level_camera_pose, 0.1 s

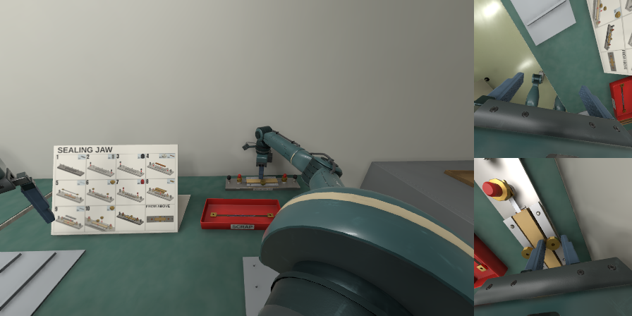R 119 433 651, 1 100 -1, 20 1 98, 32. L -378 222 156, 0 100 0, 63 0 78, 110. Base. Head -51 28. Camera 1310, 0 47 89, 100 0 0
R530608413501600499520501598032 L406556289500600500563500578110 B500500500 E500500

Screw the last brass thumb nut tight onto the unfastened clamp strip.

R530608413501600500471501596032
